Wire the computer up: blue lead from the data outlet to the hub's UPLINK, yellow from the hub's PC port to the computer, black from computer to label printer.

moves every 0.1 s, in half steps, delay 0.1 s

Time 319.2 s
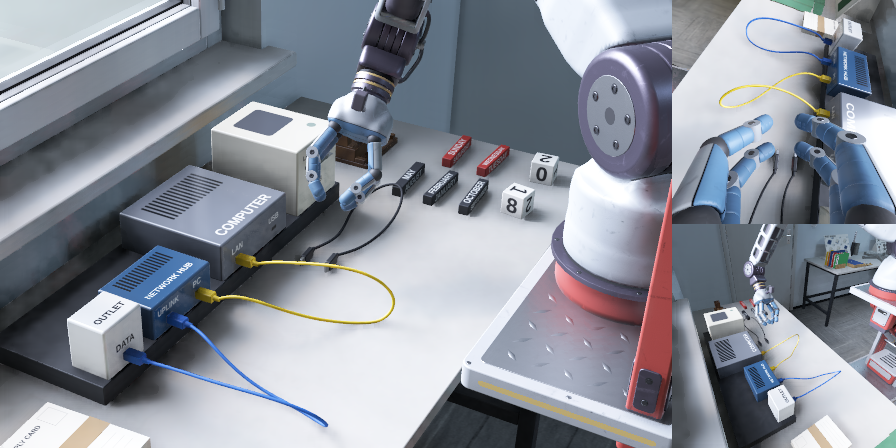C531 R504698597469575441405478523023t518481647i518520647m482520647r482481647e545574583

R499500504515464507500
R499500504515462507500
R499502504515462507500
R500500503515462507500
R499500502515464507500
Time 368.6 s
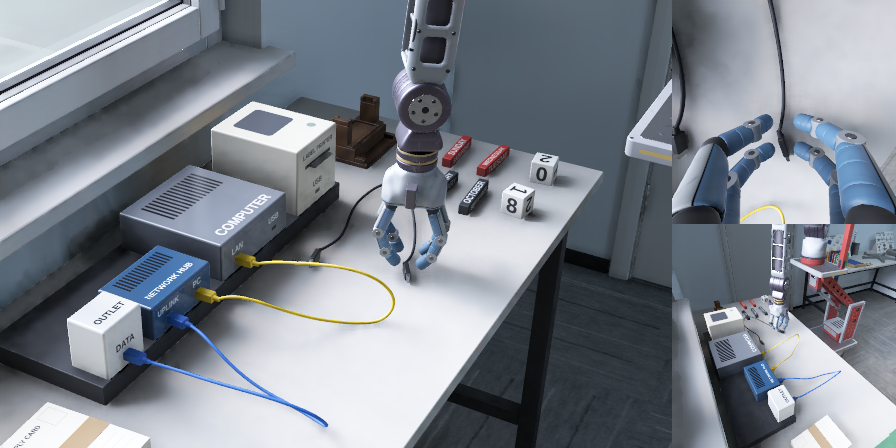C531 R533726604499600500598500481022t519481646i518519646m482519647r482481646e551570605

R479470506500518500500
R476474506500526500500
R475480508501532498500m500499500
R474482506500534500500
R474482509500534500500
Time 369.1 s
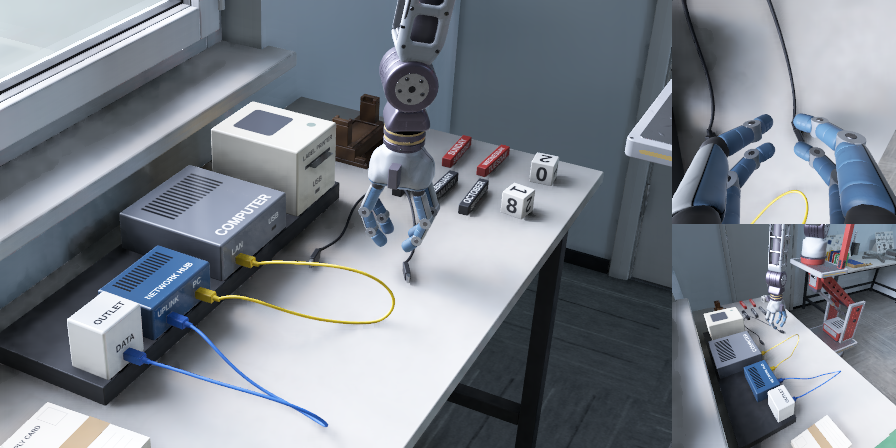C531 R527718605500600500593500462022t519481646i518519646m482519647r482481646e554565607

R475482510500534500500
R475484510498534499500
R474484509498534499500
R474482509500534500500t500501500i500499500r500501500
R475480508500534500500t500503499i500496499m500495498r500505499
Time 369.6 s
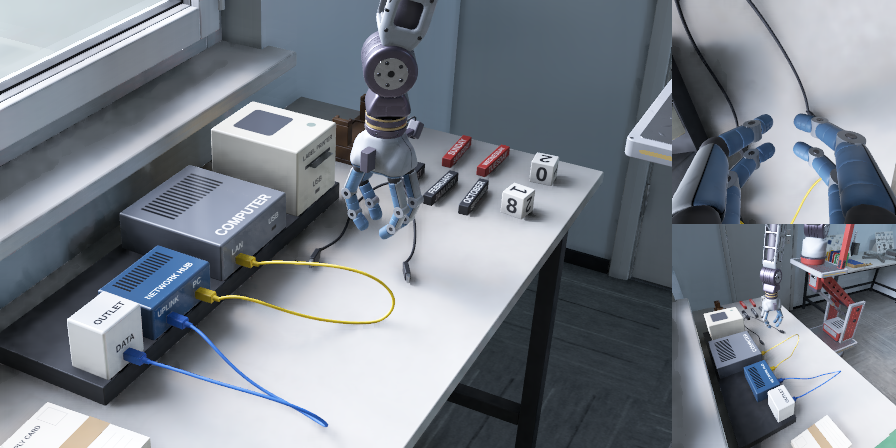C531 R522715607500600499579500439022t519481646i518519646m482518647r482481646e554563609

R475480508500534500500t500501500i500499500m500500499r500501500
R475480505500534500500m500501500
R475480505500532500500
R474482506500532500500m500501501
R475486508500532500500
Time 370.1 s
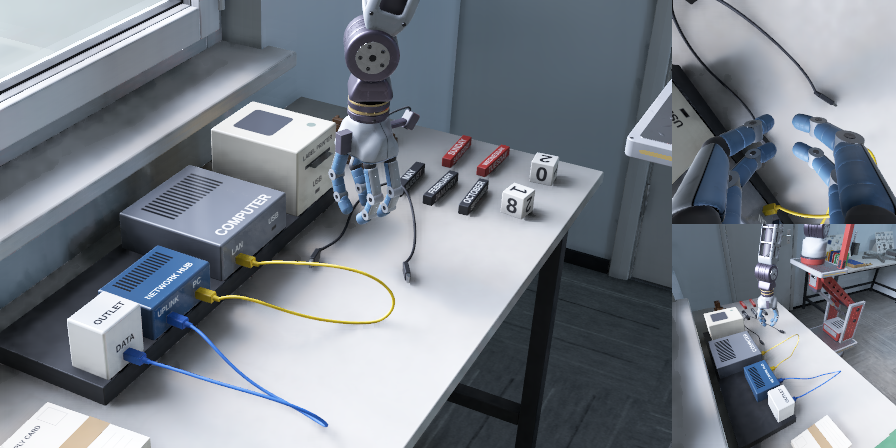C531 R515709609500600499556500417020t519482646i518517646m482518646r482483646e555561611

R483490504500522500500
hold
hold
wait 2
R502500501
R503500503 B500502500
